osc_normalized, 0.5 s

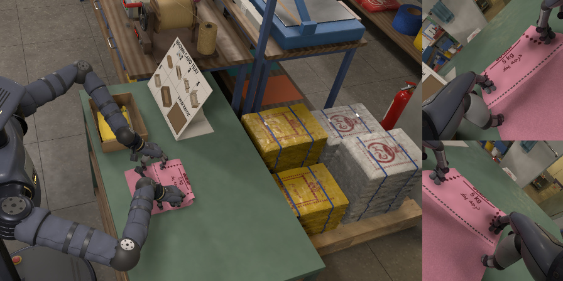R 583 -84 856, 3 2 -100, 98 19 3, 53, tips 14 12 124, 24 80 126, 6 81 125, -10 40 66, -21 39 60. L 573 116 856, 3 -2 -100, -100 9 -3, 53, tips 14 -12 124, 24 -80 125, 6 -81 125, -10 -41 66, -22 -39 59. Base. Camera 245 -1033 2270, 31 62 -72, 93 -34 11

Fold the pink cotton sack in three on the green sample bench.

[0.049, 0.002, 0.003, 0.000, 0.000, 0.000, 0.22, -0.005, 0.017, -0.004, 0.000, -0.050, -0.001, 0.003, -0.043, -0.001, 0.000, 0.000, 0.000, 0.000, 0.000, 0.000, 0.052, 0.001, 0.005, 0.000, 0.000, 0.000, 0.20, -0.001, -0.017, 0.000, 0.000, 0.045, 0.000, 0.000, 0.037, 0.000, 0.000, 0.000, 0.000, 0.000, 0.000, 0.000, 0.000, 0.000, 0.000]
